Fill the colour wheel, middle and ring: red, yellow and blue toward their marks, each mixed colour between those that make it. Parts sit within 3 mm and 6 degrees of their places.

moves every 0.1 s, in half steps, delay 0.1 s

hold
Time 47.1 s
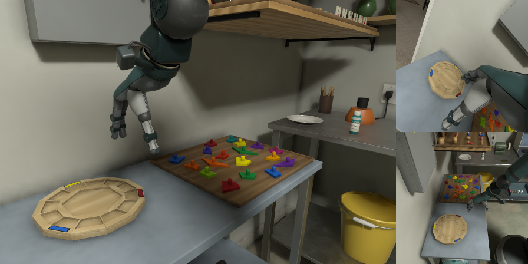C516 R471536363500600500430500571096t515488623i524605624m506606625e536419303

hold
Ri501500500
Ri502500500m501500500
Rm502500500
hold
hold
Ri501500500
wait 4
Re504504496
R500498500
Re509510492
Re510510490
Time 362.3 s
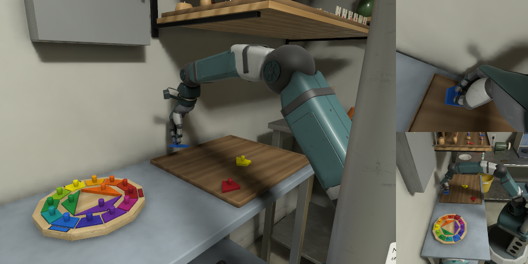C516 R484570466496595469474529592005t515536624i524558626m506554625e544507382

R514504500471586513500
R514502500471584510500
R516502499473584509500
R514502498474586505500
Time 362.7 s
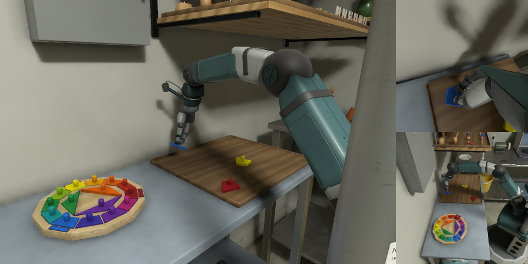C516 R485570466466586462526547584005t515536624i524558626m506554625e545508383

R513502496476586503500
R511500498476586501500
R512500495479584498500
R509500495480584496500
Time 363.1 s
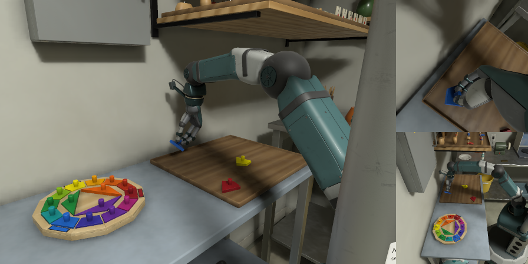C516 R487570466444580476566560546005t515536624i524558626m506554625e544509385

R507498493482584492500
R507500493482582489500
R506500495483582488500
R506498495486582485500
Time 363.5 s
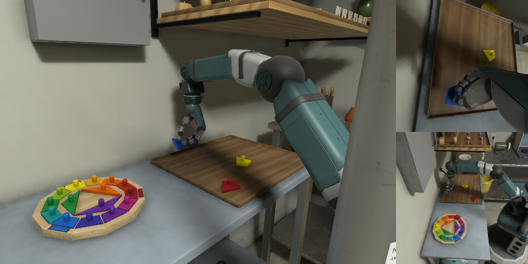C516 R488570465441581501581559494005t515536624i524558626m506554625e541513387

R503500494488580484500
R503508494489572483500
R500518494492562483500
R500532494495546486500
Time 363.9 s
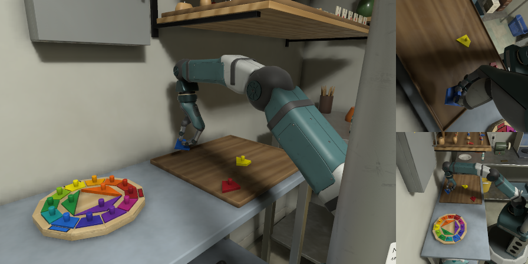C516 R490571465458588522571547448005t515536624i524558626m506554625e537519391

R500538494497528491500
R500536497499514496500
R501530499
R501524501
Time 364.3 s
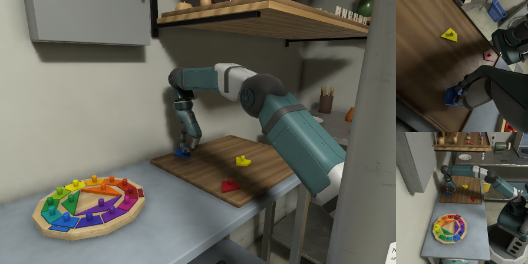C516 R490578464467590528562543434005t515536624i524558626m506554625e536521392

R501518501
R497516506
R493516507
R490516510
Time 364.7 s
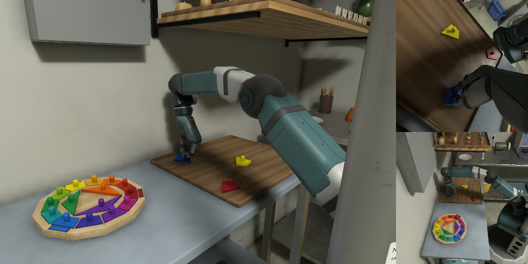C516 R490582465467590528562542434006t515535624i524558626m506553625e535522392

R491516511
R494512508
hold
hold
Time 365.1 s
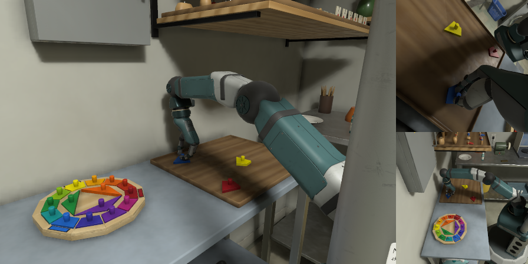C516 R488584466468591527563542434007t514533625i524557625m506553625e534525394

R500502506t500505499i500499499m500501500
R501498504t500502500i500499500m500501500
R501494504t500499500i500501500
R501490501t500497500i500503500m500503500
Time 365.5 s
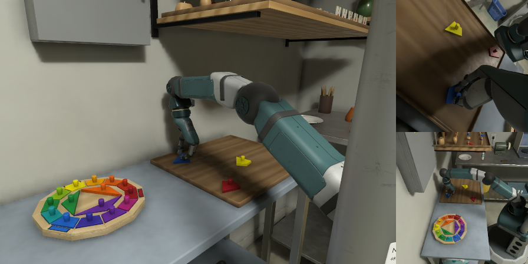C516 R488583467467591527563542434008t514533625i524558625m506554625e534525394

R500484500t500495500i500505500m500505500
R500476500501496501500t501492499i500509500m500512500
R501472501503486506500t501496499i500506500
R503476503504472510500
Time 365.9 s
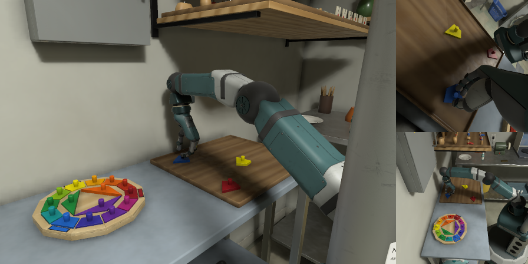C516 R488580467466590527563543436022t514527625i524565625m506562625e534525394

R504486502508452514500
R506496503511436517500
R504500504515424519500
R503500506519420518500t500501500
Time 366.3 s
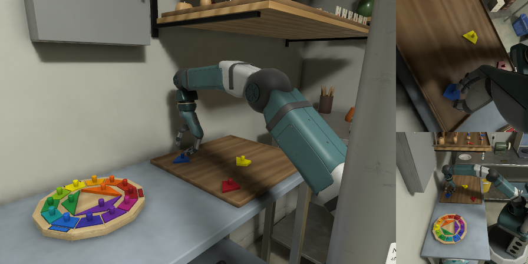C516 R488577467449584516577554465025t515527624i524566625m506567625e538517390

R503500506522416515500
R503500506524416511500
R500500506525416507500
R498500504527414502500
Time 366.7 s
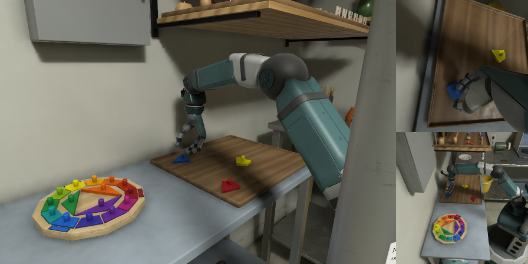C516 R488577468438578491574562527024t515527624i524566625m506567625e545509384

R498498504530414500500
R498498504531414495500
R497498503534414493500
R494498503534416490500
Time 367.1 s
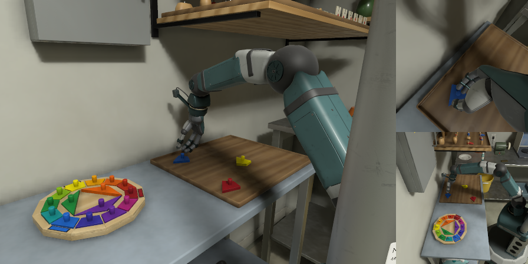C516 R488577468451583474542549576024t515528624i524566625m506567625e547505381

R493498501537416487500
R492496500539416483500
R493496498542416480500
R494498497542420477500
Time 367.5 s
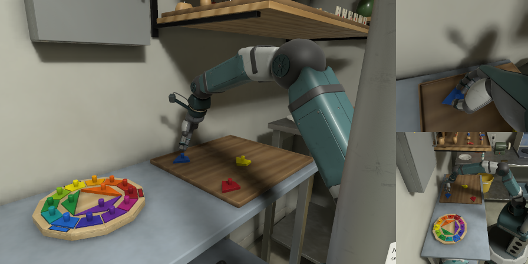C516 R488577468477594476493523597024t515528624i524566625m506567625e549503378

R493500496539428477500
R495498494535438479500
R495498494526456484500
R497498497517472489500
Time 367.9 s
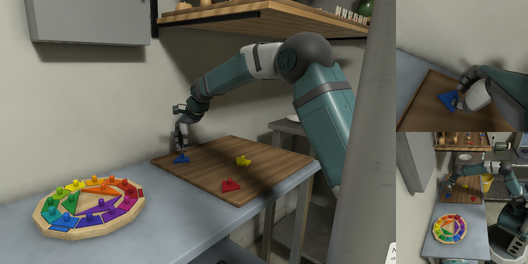C516 R487577468498600495453504588024t515528624i524566625m506567625e550500374

R499500499509486495500
hold
hold
hold
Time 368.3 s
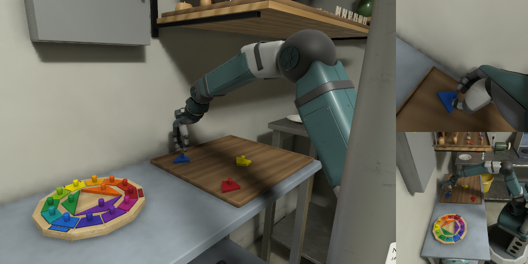C516 R487577468501600499447501585024t515528624i524566625m506567625e550500373

R500518497
R500534494
R500538494
R500528497
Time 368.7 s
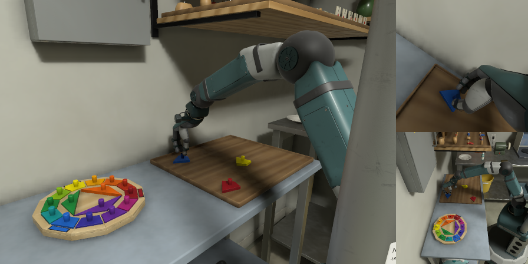C516 R487582467501600499448502585024t515528624i524566625m506567625e549500374

hold
R500506500
hold
Rt500504500i500496500m500496500
hold
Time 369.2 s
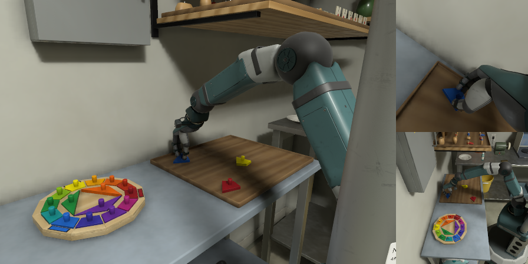C516 R487584467501600499448502585024t515528624i524566625m506567625e549501374

R500498500t500504500i500496500m500496500
Rt500503500i500495500m500496500
Rt500503500m500496500
Rt500503500i500495500m500496500
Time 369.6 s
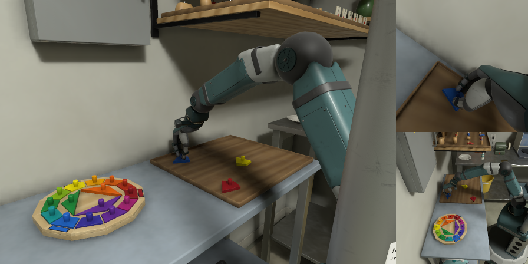C516 R487584467501600499448502585013t515532624i524560625m506561625e549501374

Rt500503500i500495500m500496500
Rt500503500i500495500m500496500
Rt500499500i500495500m500501500
Rt500501500i500499500m500499500
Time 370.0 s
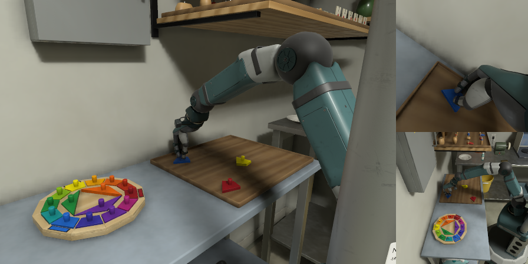C516 R487584467501600499448502585007t515534624i524554626m506558626e549501374

Rt500504499i499499499m500498499
hold
R499498499t500504499m500497499
R499490499i500499500
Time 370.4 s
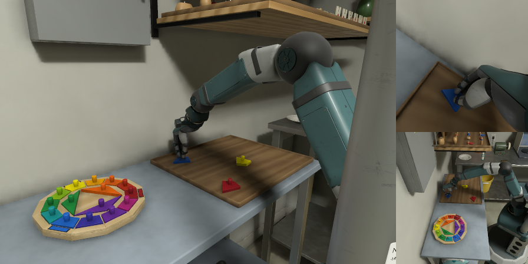C516 R487584467501600499448502585006t515535624i523553625m506558625e549501374

R500478500
R500464500
R501458501
R500458503
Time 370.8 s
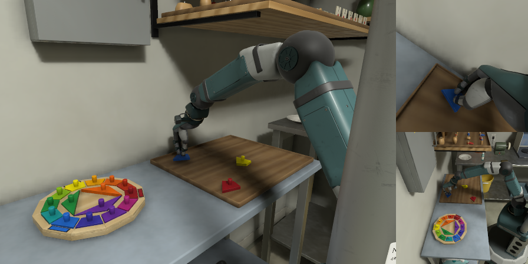C516 R487579467501600499447501585005t515535624i523553625m506558626e550500373

R501470501
R500484500
hold
hold
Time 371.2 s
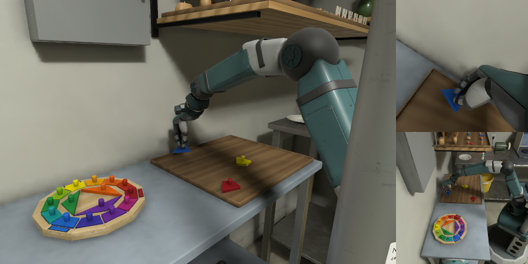C516 R487573467501600499448502585005t515535624i523553625m506558626e550499372

hold
R496498493
R488494484500498500500
R473494462500492500500
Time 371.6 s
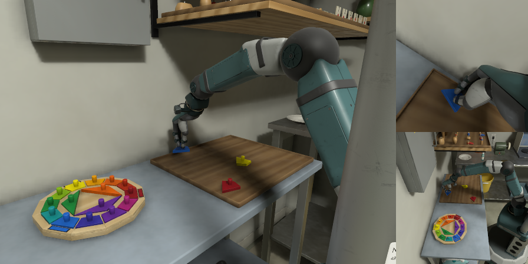C516 R486573466501600499447502585005t515535624i523553625m506558626e550499371

R457496439500488500500
R438500410500482500500
R425502390499478501500
R417502378500476503500
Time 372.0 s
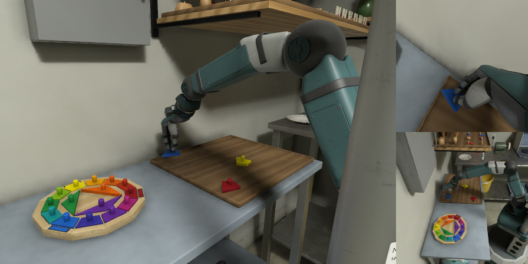C516 R475573449501600499437501578005t515535624i523553625m506558626e550496364

R415500380500474503500
R415498377499474501500
R417496375499474501500
R417494373499474501500
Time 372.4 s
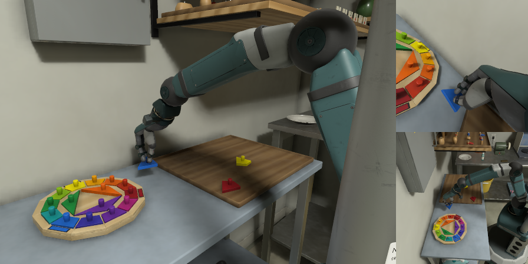C516 R459573425500600499424500565005t515535624i523553625m506558626e548494356

R415494374499474501500
R414494375499474501500
R415498380499474501500
R427504390499478501500
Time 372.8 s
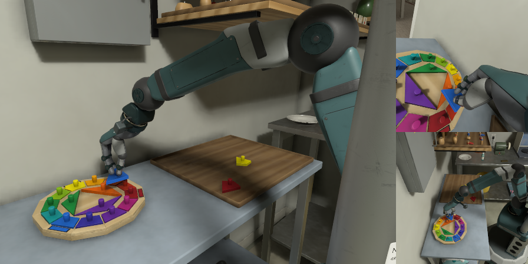C516 R443572402499600498413500550005t515535624i523553625m506558626e544494351

R444512410499482501500
R462518439500488503500
R479522465
R489518483499498501500
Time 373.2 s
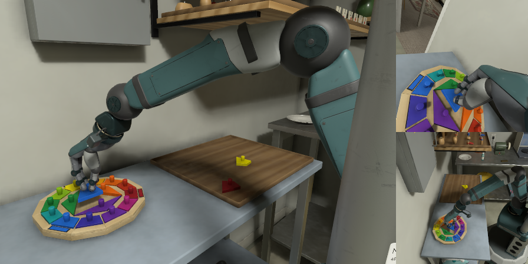C516 R434575389499600498409500542005t515535624i523553625m506558626e540495349

R495512491
R497508497
hold
hold
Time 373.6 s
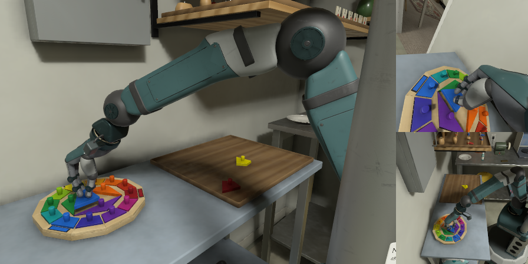C516 R434577388498600498409499542005t515535624i523553625m506558626e540495349

hold
R500506503499504501500
R500514506496506501500
R501520504
R501520501
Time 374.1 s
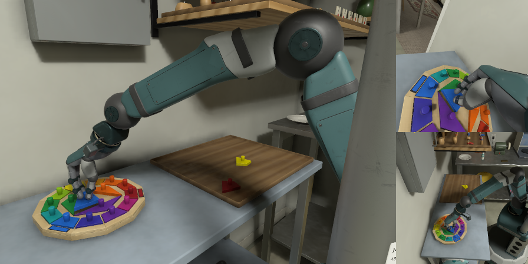C516 R434580388498600496410500544005t515535624i523553625m506558626e539496349

R500514497
R499508496
R496502493500498500500
R497500491
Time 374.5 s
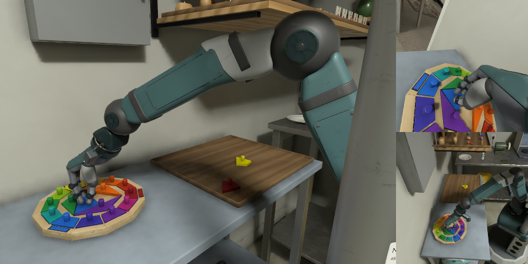C516 R433582388498600496410500544005t515535624i523553625m506558625e538496350

R497502494
R499504499
R499506501
R500506503
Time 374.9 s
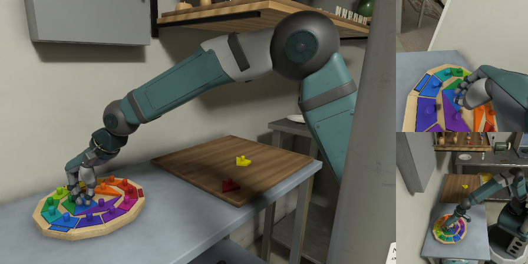C516 R433582387498600496410500543005t515535624i523552625m506557625e538496350

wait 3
Rt500502500m500499500
R501500499t500499500m500499500
R503498500t500498500i500502500m500502500
R501492501t500496500i500505500m500504500
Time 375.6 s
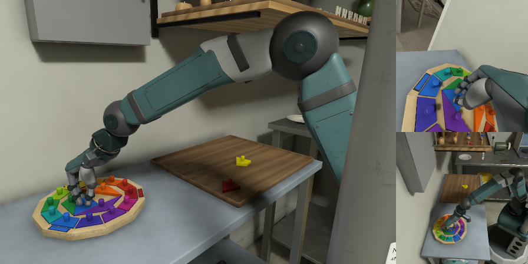C516 R433582387498600496410500543007t515534625i523553625m506558626e538496350

R500476503t500494500i500511500m500507500
R500458503t500498500i500507500m500503500
R504446504500502500500t500496500i500509501m500505500
R508446509t500498500
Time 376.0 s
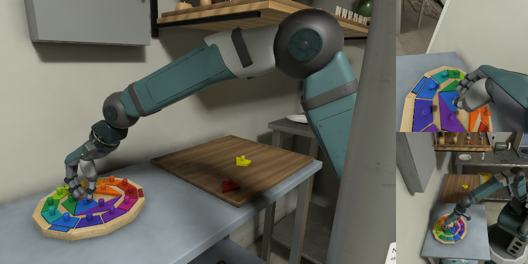C516 R433575388498600496410500544019t515529625i523562625m506564625e540495349

R505466509
R503486503
hold
R500500500
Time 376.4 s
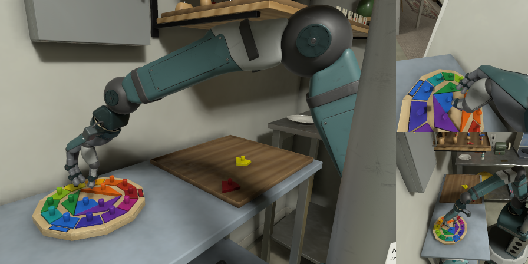C516 R434571389498600496410500544024t515528624i523566626m506567625e541494348

hold
hold
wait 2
R499500501
hold
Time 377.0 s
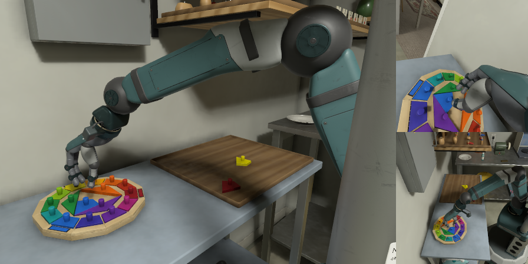C516 R434571389498600496410500544024t515528625i523566626m506567625e541495349

hold
hold
R512500508500502500500
R526500516500506500500
R553500536499510499500
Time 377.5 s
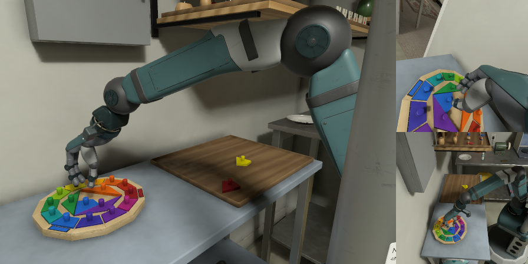C516 R435571390498600496411500545024t515528625i523566626m506567625e543494349

R577502554499514496500
R599500571499520496500
R612498579499522496500
R622498583500526494500
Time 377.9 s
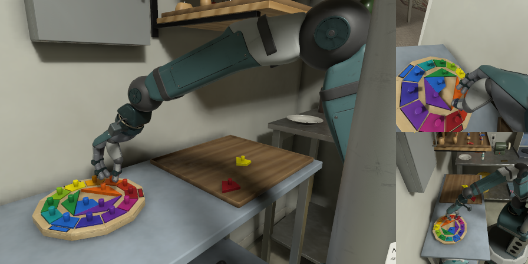C516 R449571399499600496415502553024t515528625i523566626m506567625e549492348

R624498586500526494500
R624500586499528493500
R622502586497528494500
R620502588497530494500
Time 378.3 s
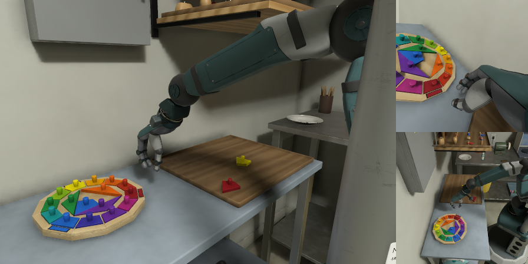C516 R475571417502600494428505570024t515528625i523566626m506567625e561489346

R620500591497530494500
R621500595497530494500
R621500595499532496500
R626498591499532496500
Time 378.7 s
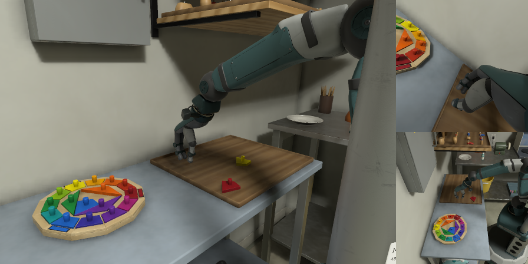C516 R498571434503600492445509583024t515528625i523566626m506567625e564489348

R629498585497530494500
R630500581496530496500
R625502581497530497500
R615502576497526497500
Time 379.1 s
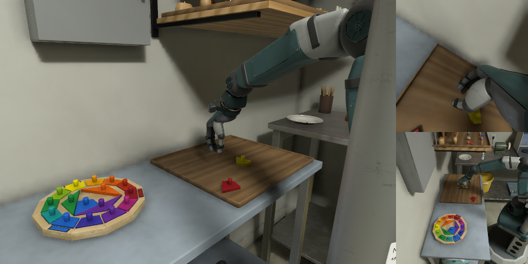C516 R522571450503599488465512593024t515528625i523566626m506567625e566489353

R598502570497522497500
R575502554499516499500
R550502536500510497500
R528502518
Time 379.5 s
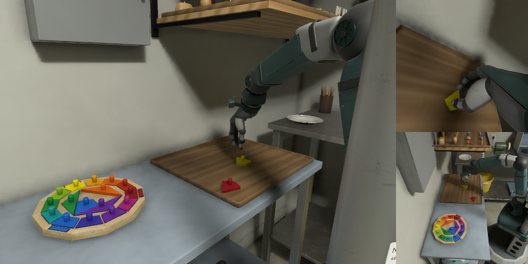C516 R538571461502599486477514596024t515528625i523566626m506567625e567491359

hold
hold
R503500500500500500500
R503504500
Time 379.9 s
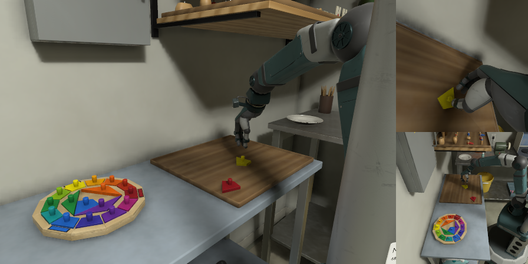C516 R541572463503599486479514597024t515528625i523566626m506567625e568491360

R503522500
R501542499
R500550500
R500544500
